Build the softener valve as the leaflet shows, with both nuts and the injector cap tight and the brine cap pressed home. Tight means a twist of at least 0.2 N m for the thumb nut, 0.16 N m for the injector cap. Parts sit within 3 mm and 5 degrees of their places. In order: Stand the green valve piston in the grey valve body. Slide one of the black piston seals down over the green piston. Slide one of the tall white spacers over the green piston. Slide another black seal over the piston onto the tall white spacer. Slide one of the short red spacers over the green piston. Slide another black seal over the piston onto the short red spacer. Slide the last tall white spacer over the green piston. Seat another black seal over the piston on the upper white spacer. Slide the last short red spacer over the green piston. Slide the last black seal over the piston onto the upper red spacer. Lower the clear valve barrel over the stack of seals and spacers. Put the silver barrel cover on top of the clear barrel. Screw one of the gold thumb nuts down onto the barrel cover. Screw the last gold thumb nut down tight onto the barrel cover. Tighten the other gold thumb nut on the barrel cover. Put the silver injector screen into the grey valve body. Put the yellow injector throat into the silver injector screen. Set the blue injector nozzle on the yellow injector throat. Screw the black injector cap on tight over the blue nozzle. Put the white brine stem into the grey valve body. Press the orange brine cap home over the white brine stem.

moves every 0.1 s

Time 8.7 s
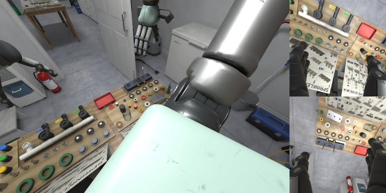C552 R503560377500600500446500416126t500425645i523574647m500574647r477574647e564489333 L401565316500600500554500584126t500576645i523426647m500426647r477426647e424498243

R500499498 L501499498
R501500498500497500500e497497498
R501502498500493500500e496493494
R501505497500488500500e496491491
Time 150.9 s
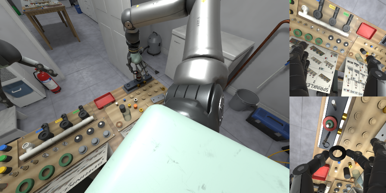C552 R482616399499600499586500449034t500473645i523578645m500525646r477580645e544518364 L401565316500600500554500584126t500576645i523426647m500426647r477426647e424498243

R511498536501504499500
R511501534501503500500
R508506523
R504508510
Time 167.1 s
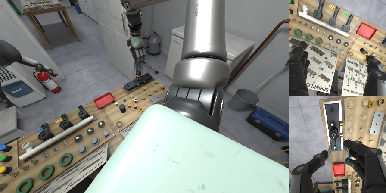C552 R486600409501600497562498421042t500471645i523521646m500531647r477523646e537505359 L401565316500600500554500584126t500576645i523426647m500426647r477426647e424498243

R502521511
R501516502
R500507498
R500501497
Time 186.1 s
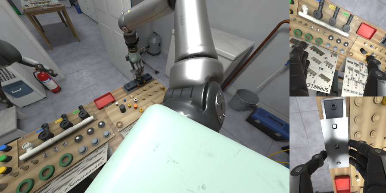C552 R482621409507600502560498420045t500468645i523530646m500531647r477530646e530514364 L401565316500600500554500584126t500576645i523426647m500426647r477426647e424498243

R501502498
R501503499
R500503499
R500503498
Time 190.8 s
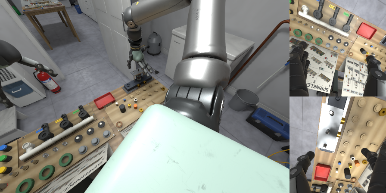C552 R485614398500600500586500450104t500438645i523598633m500560647r477602629e542509360 L401565316500600500554500584126t500576645i523426647m500426647r477426647e424498243

R505500472500483500500t500506500m500489500
R505500472500483500500t500506499m500489499
R504500473500483500500t500506499m500489499
R504502473500483500500t500507500m500489500
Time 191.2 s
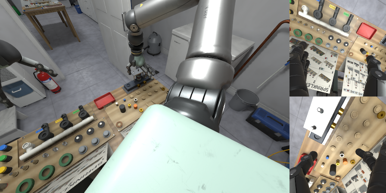C552 R487614387499600500596501474084t500445645i523598633m500546646r477602629e547507358 L401565316500600500554500584126t500576645i523426647m500426647r477426647e424498243

R504504473500483500500t500508500m500489500
R505506474500483499500t500509500m500488500
R504507474500483499500t500509500m500488500
R502509474500483500500t500509499m500489500
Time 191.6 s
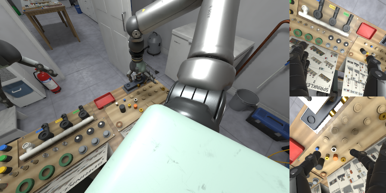C552 R488618376500600500600500500062t500453645i523598633m500533646r477602629e550507356 L401565316500600500554500584126t500576645i523426647m500426647r477426647e424498243

R502510474500483500500t500509500m500495500
R502510474499484500500t500509500m500496500
R502510474499483500500t500509500
R503511473500483500500t500511500
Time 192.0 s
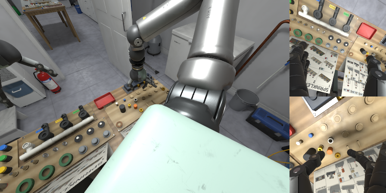C552 R489623365500600500597500526048t500463645i523598633m500529646r477602629e550507357 L401565316500600500554500584126t500576645i523426647m500426647r477426647e424498243

R504511473500483500500t500502499m500496499
R503511474500483501500t500506499i500502498m500488497r500496503
R503511474500483501500t500502500i500505496m500500501r500501500
R503511474500483500500t500501500m500501501
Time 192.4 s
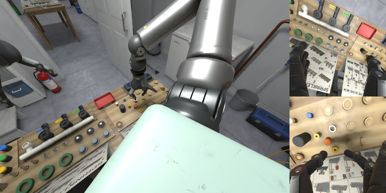C552 R490628354500600500587500550037t500468645i523598633m500523646r477601630e549509358 L401565316500600500554500584126t500576645i523426647m500426647r477426647e424498243

R502512475500483500500t500503501m500506502
R502513477500483500500r500501499
R502519482500487500500
R502529486
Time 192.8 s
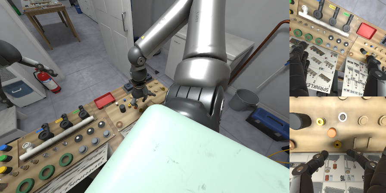C552 R491636346500600500574500567039t500470645i523602630m500527647r477602629e543511361 L401565316500600500554500584126t500576645i523426647m500426647r477426647e424498244

R502532490t500501500
R502524495
R501513498
hold
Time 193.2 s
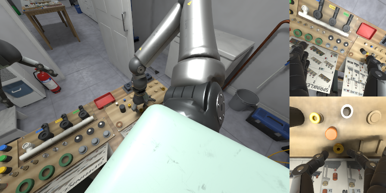C552 R492646344500600500574500567039t500470645i523602630m500527647r477602629e538518365 L401565316500600500554500584126t500576645i523426647m500426647r477426647e424498243

R501500498
R501499498
hold
R500501499
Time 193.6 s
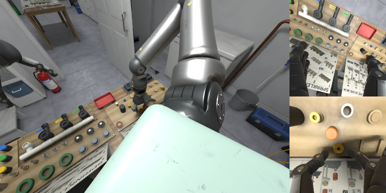C552 R492646344500600500574500567039t500470645i523602630m500527647r477602629e538519366 L401565316500600500554500584126t500576645i523426647m500426647r477426647e424498243

R501504500
R502507499
R503510499
R502511499
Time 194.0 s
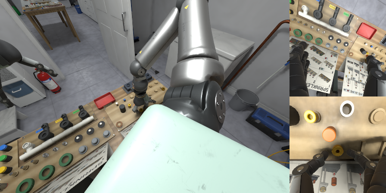C552 R492650344500600500574500567039t500470645i523602630m500527647r477602629e537521367 L401565316500600500554500584126t500576645i523426647m500426647r477426647e424498243

R501508499
R500503499
R500500499
Rm500501500
hold
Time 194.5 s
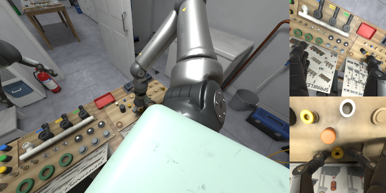C552 R492651344500600500574500567039t500470645i523602630m500527647r477602629e536523367 L401565316500600500554500584126t500576645i523426647m500426647r477426647e424498243

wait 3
R500500499m500501500
hold
hold
Rt500504500m500497500
Rt500508500m500493500
R500500500t500511500m500489500
Rt500503499m500496499
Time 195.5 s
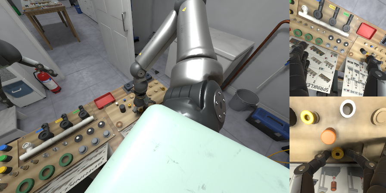C552 R492651344500600500574500567033t500474645i523602630m500524647r477602629e536523367 L401565316500600500554500584126t500576645i523426647m500426647r477426647e424498244

Rt500508498i500499501m500490497r500497503
Rt500512496i500495504m500485495r500495505
Ri500492506m500484495r500494505
Ri500493506r500494505
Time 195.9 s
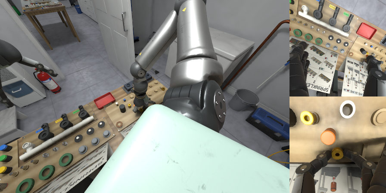C552 R492652344500600500574500567022t500479645i523599633m500518645r477600631e536523367 L401565316500600500554500584126t500576645i523426647m500426647r477426647e424498243

R501498499t500511497i500494505r500494505
R501495499i500493504r500493505
R500492499
R500489499i500496502r500494504
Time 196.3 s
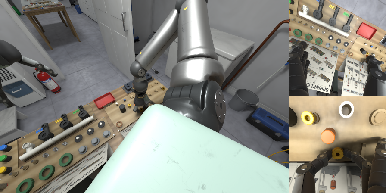C552 R492650344500600500574500567021t500480645i523588641m500518646r477591638e537522367 L401565316500600500554500584126t500576645i523426647m500426647r477426647e424498243

R500487499r500494504
R500487499r500494504
R501489499
R501492499r500498501
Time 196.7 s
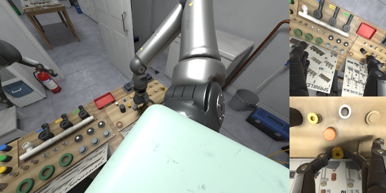C552 R492645345500600500574500567021t500480645i523584643m500518646r477585642e540519365 L401565316500600500554500584126t500576645i523426647m500426647r477426647e424498243

R500495499
hold
hold
Rr500499501
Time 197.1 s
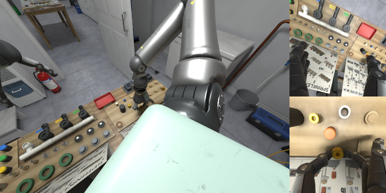C552 R492644345500600500574500567021t500480645i523584643m500518646r477584643e540518365 L401565316500600500554500584126t500576645i523426647m500426647r477426647e424498243

hold
R500493501
R499483504500502500500r500502498
R497472508500505500500m500485494r500504497
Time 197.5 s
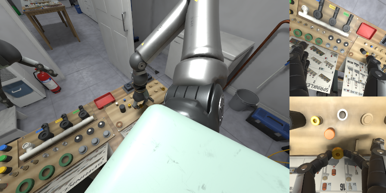C552 R492641346500600500575500566021t500480645i523584643m500518646r477584643e542516364 L401565316500600500554500584126t500576645i523426647m500426647r477426647e424498243

R495463513500507500500
R495462518500508500500r500498501
R493465524500509500500
R493472530500511499500
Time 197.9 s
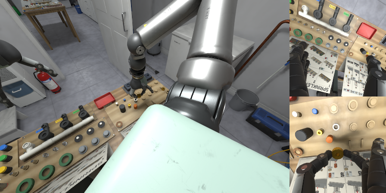C552 R489626354499600500583501556021t500480645i523584643m500518646r477585642e549508358 L401565316500600500554500584126t500576645i523426647m500426647r477426647e424498244

R492480536500513499500
R490485540500513500500r500498501
R490486540501513500500
R491486539501514500500
